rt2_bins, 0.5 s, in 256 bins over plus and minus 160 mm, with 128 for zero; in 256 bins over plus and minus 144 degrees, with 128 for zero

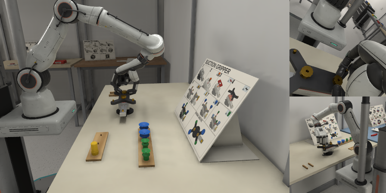R 483 46 935, -11 3 -99, -95 30 11, 11, tips 22 43 154, 26 87 159, 9 64 89, -14 60 79, -31 60 72. Base. Camera 559 -977 1253, 3 95 -31, 100 -4 -2

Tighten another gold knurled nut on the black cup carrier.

0 128 128 128 128 128 129 216 129 125 128 126 136 127 128 127 138 128 125 137 127 127 134 128 128 128
